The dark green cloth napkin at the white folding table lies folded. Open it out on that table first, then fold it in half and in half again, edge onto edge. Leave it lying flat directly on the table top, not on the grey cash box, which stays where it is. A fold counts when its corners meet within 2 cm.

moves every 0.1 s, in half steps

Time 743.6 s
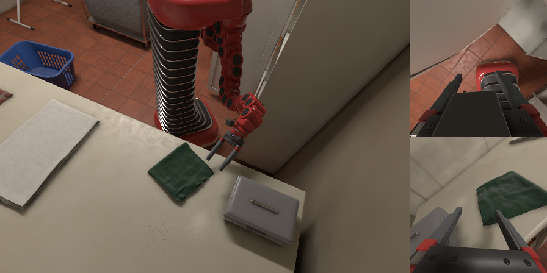C558 R532697337441542431454552572080e563700421 L585768607500600500538500407080e569704561

R475478479467514460500
R477478480467514460500
R478480482467516458500
R478482484467516460500
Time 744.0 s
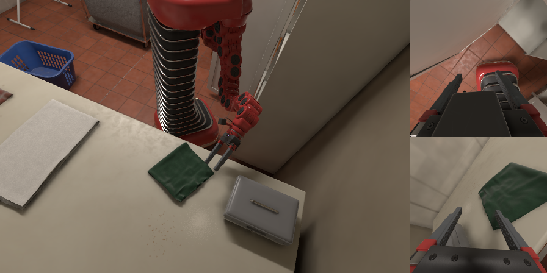C558 R528694333444542428475574562080e561698419 L585768607500600500538500407080e569704561

R480484484467516460500
R483486485467514460500
R485486487465516460500e497504496
R487490488465516460500e500508498
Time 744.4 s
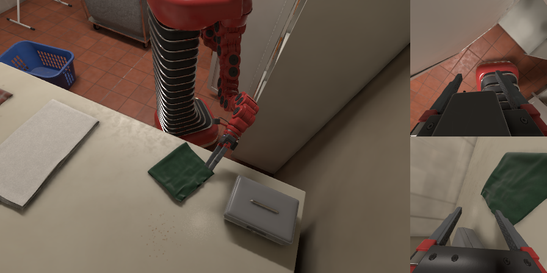C558 R525692331447540425497587549080e559698418 L585768607500600500538500407080e569704561

R488492490465516460500e502508498
R488494492467516460500
R488494492467516462500
R491494494467516462500
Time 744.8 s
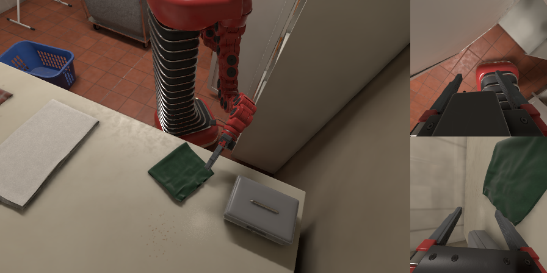C558 R524691329448538423519593532080e559699418 L585768607500600500538500407080e569704561

R493496495466518462500
R495496495465518460500
R493498497465518460500
R495498497467516460500
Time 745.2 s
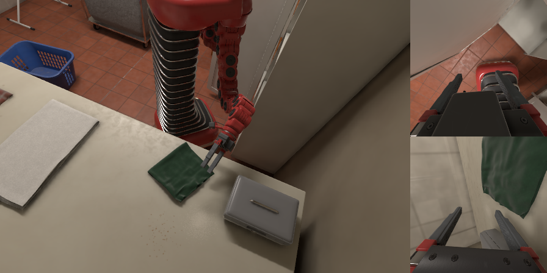C558 R523691328448534422540591513080e559701418 L585768607500600500538500407080e569704561

R495498497467516460500
R495498497467516462500
R495500497466518462500
R498502498466518462500
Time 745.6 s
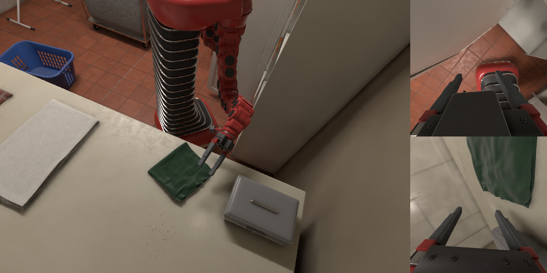C558 R523691328448531420558581493080e560702419 L585768607500600500538500407080e569704561

R498502498465518460500
R498502498465516460500
R496504499465516460500
R496506501466516462500
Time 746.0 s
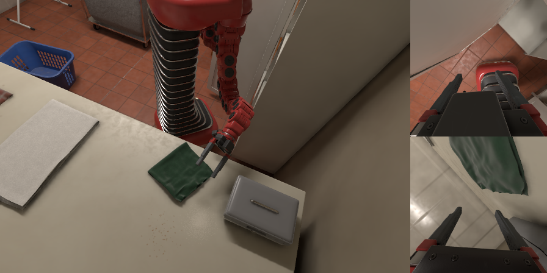C558 R523692327446527420572565474080e561704420 L585768607500600500538500407080e569704561

R498508500467518462500
R498510502467518462500
R500510502466516462500
R498510502466516462500
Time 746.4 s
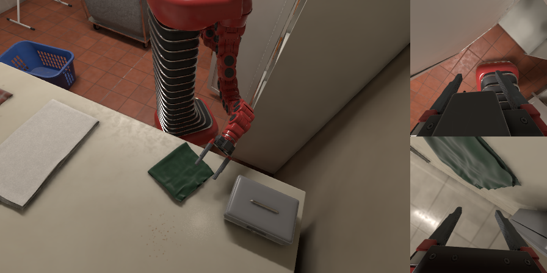C558 R523693327444524421579543457080e563706421 L585768607500600500538500407080e569704561

R498510502466516462500
R498510502467518460500
R498510502467516462500
R498508502476512472500
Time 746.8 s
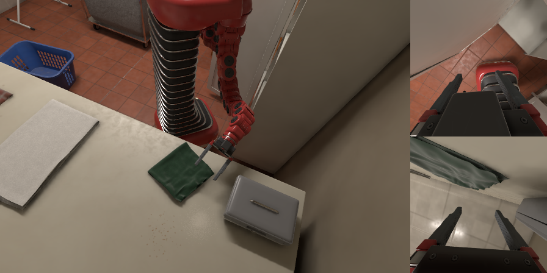C558 R523695327442521422581518444080e564708422 L585768607500600500538500407080e569704561

hold
R498500500
hold
hold
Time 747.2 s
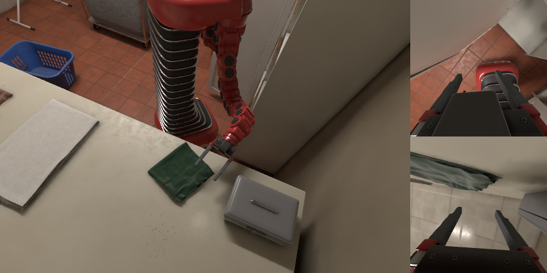C558 R523696327441520422580509441080e565709422 L585768607500600500538500407080e569704561

hold
R498494500510496510460
R498490500521490520460e502490498
R496486501529486531460e500488498
R496486501532484536460
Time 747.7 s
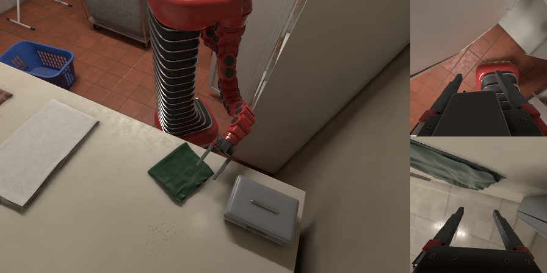C558 R523695327442521422581517444071e565708422 L585768607500600500538500407080e569704561

R494486501533482538470
R496488499533482538500
R496488501534482538500
R496488501534482538500
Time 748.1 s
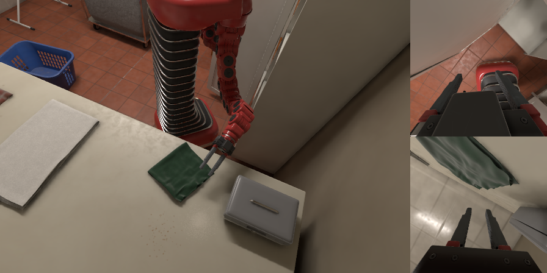C558 R523693327444524420580541457033e563706421 L585768607500600500538500407080e569704561

R498488500534482538500
R498488500533482538500
R498488502533482538500
R498490502533484538500
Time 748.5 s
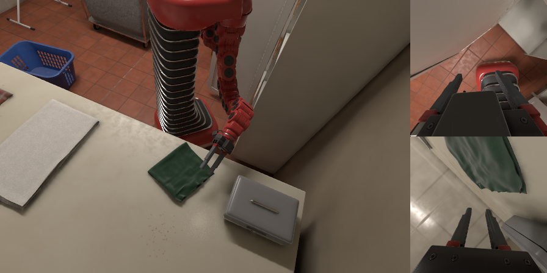C558 R523692327447528420571566476033e561704420 L585768607500600500538500407080e569704561

R499492504534484536500
R498494502534484538500
R499494504534484538500
R499496504533484538500e500486492
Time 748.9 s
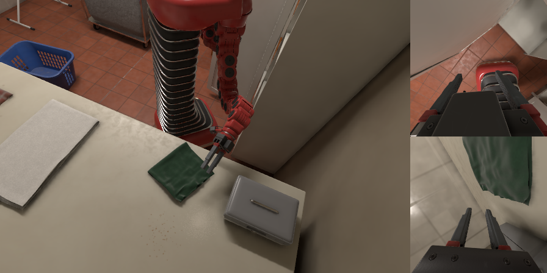C558 R523691328448532421558581495033e560702419 L585768607500600500538500407080e569704561

R501496504533484538500
R499498504533484538500
R501498506534484538500
R499498506534484538500
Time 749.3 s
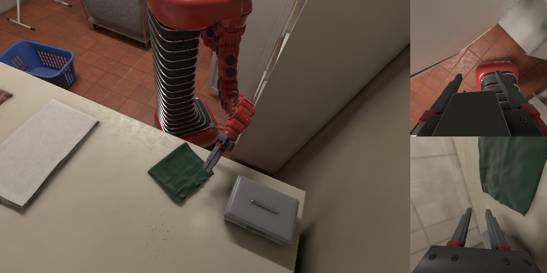C558 R523691328448535422542590512033e560700418 L585768607500600500538500407080e569704561

R501498506534484538500
R501502506534484538500
R499504506534486538500
R501504506533484538500
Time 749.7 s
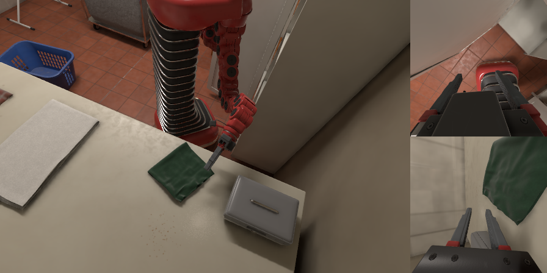C558 R524691329447538424522592531033e560698417 L585768607500600500538500407080e569704561

R501504506533484538500
R501504506533484538500
R503506505534484538500
R501506506536484535500
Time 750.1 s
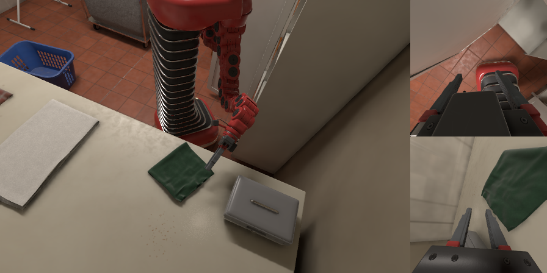C558 R524692329445541427497587550033e560697416 L585768607500600500538500407080e569704561

R503508504536482535500
R503508504536482533500
R501508504536480535500
R503510504536480533500e511492494
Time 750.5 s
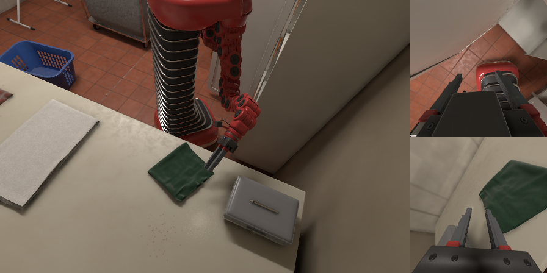C558 R525694330444544430477573564033e560695416 L585768607500600500538500407080e569704561

R501510504536480535500
R501512504536482533500
R503512504536482535500
R503512504536482533500
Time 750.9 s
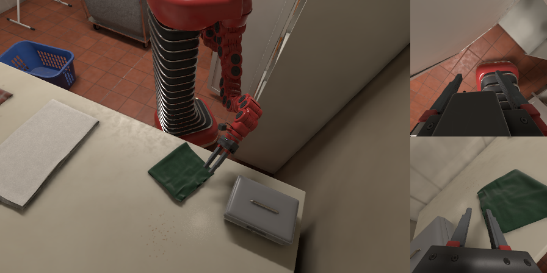C558 R526696330443547433458554573033e562694415 L585768607500600500538500407080e569704561

R503512504536482533500
R501512504538482533500
R501514504538482535500
R499514504538482535500
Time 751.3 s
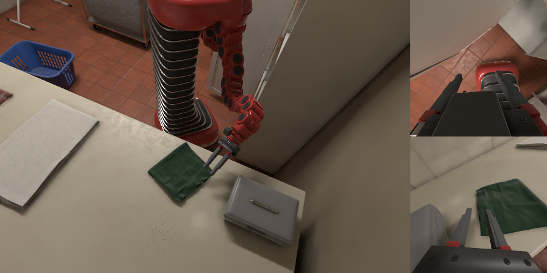C558 R526698330441549436443530577033e563693414 L585768607500600500538500407080e569704561

R503516504536482533500
R501520504531482530500
R501534504523488522500
R502548502
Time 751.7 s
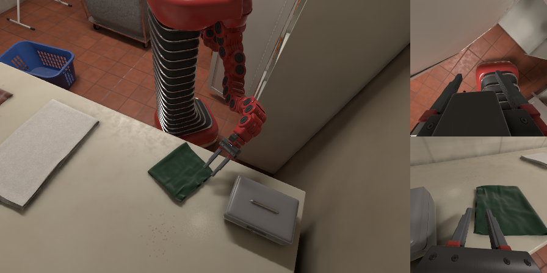C558 R527701331438550439433507574033e565693414 L585768607500600500538500407080e569704561

R500542502
hold
hold
hold
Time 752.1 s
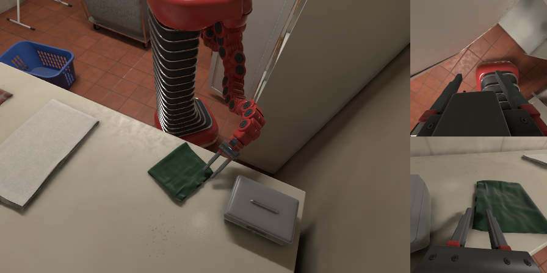C558 R527707331437550440432503574033e565696415 L585768607500600500538500407080e569704561

hold
R496506499
R496514499500498500500
R496520499
R496520501
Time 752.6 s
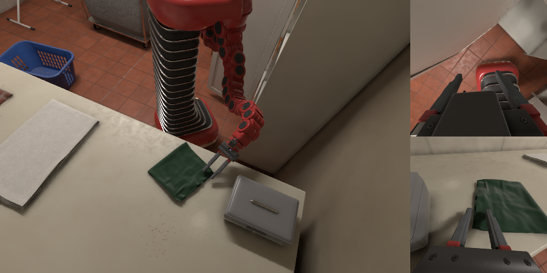C558 R527708331438550440432503573033e565697415 L585768607500600500538500407080e569704561

hold
hold
R498502500
hold
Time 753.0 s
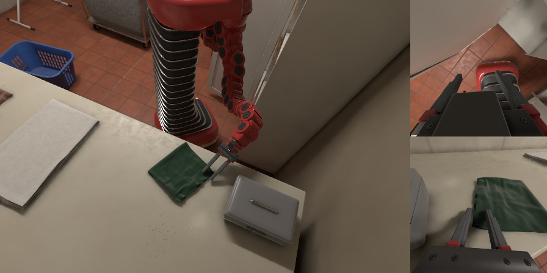C558 R527711331438550440432503573033e564698416 L585768607500600500538500407080e569704561

hold
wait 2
R498500500
R498504500
R498506500
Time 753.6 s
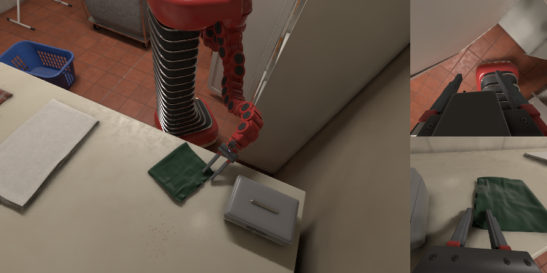C558 R527711331438550440432503573033e564699416 L585768607500600500538500407080e569704561

R498508502
R498508502
R498508502
R498498500
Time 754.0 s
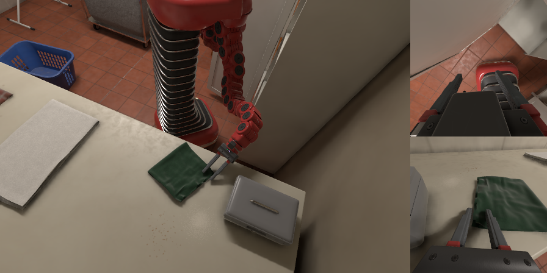C558 R527712331438550440432503573033e564699416 L585768607500600500538500407080e569704561

hold
hold
R498498500500500498500
hold
hold
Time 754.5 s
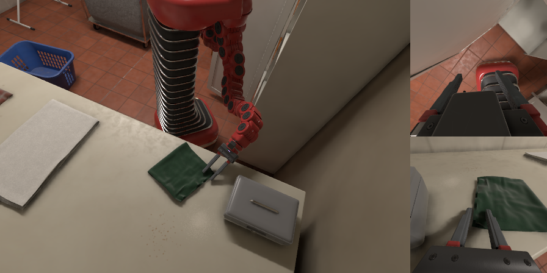C558 R527712331438550440432503573033e564699416 L585768607500600500538500407080e569704561

R493498506500500498497
R489498508
R489498508
R491500506500500500497
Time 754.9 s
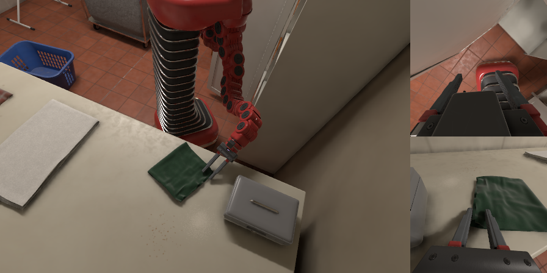C558 R526711331438550439432504573028e563699416 L585768607500600500538500407080e569704561

hold
R496500503500500500497
hold
R498498500500500500497
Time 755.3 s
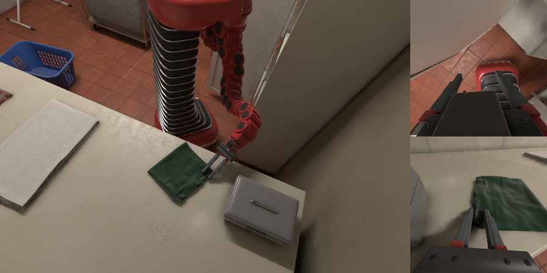C558 R526712332438550439432504573025e563700417 L585768607500600500538500407080e569704561

hold
R498498500
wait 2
R501498496500500500514
R507498492
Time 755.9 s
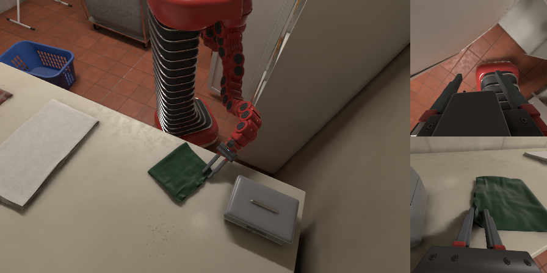C558 R526712331438550439432504573022e563700417 L585768607500600500538500407080e569704561

R507498492
R505498495
hold
hold
hold
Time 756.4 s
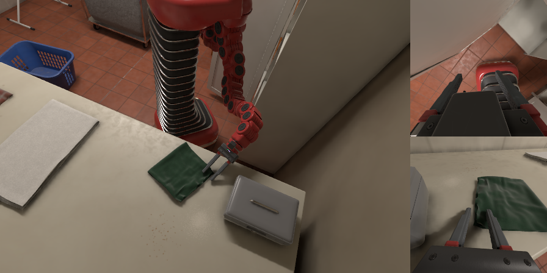C558 R527712330438550440432503573036e564699416 L585768607500600500538500407080e569704561

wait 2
R500488502
R503476505502500498500
R510470510505498495500
R517468515511498494500
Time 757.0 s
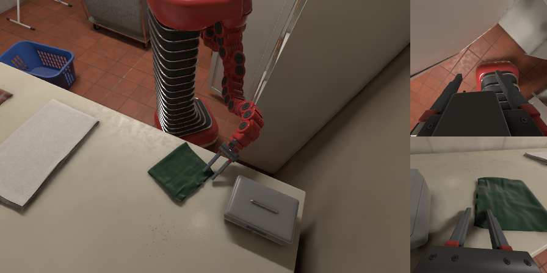C558 R528710331438550440432503573036e565697416 L585768607500600500538500407080e569704561

R522472518513498493500
R523478520513498493500
R515486515511498496500
R508490509
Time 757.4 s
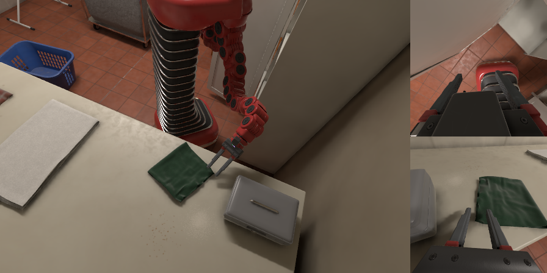C558 R532706334441556442430501572036e566693415 L585768607500600500538500407080e569704561

hold
hold
hold
R498498502500500500510
hold
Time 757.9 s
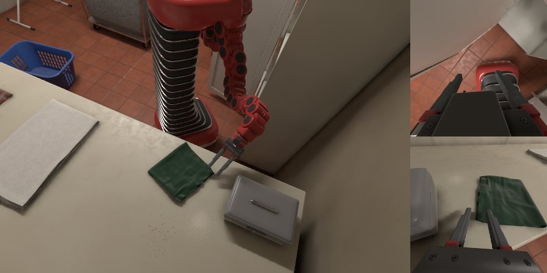C558 R532705334441558443430500572036e567692414 L585768607500600500538500407080e569704561

hold
hold
hold
R496498501
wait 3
R507500515493500506500
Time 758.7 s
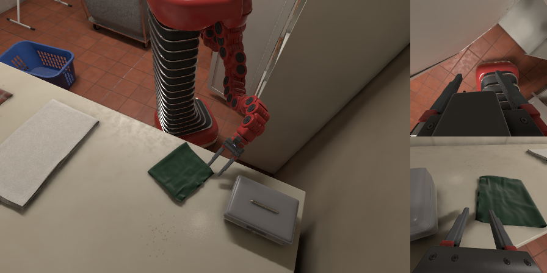C558 R532705334441558443430500572046e567692414 L585768607500600500538500407080e569704561

R519502531488502511500
R527506541481502516500
R532510544480500521500
R527518543480500521500
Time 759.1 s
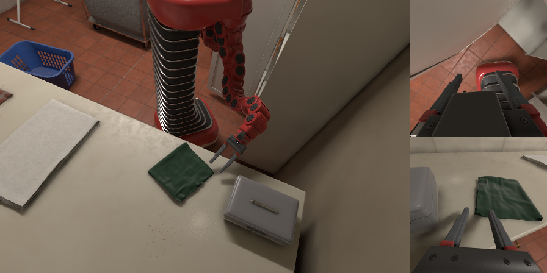C558 R536706339437549439431501572046e568700420 L585768607500600500538500407080e569704561

R526520537482500520500
R516516525487502515500
R507508515491502508500
hold
